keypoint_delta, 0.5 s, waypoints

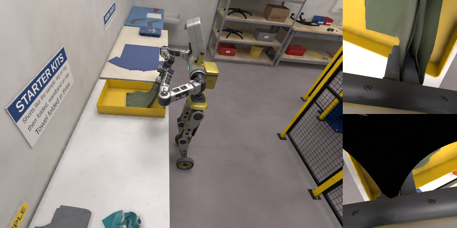R -14 943 1428, -42 90 -14, -91 -42 -1, 5. L -20 961 1306, -42 90 11, 91 42 1, 4. Base. Camera 2010, 7 68 73, 99 -11 0

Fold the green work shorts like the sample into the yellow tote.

R502502500499499500507503500 L502502500507503500499500500 B500500500
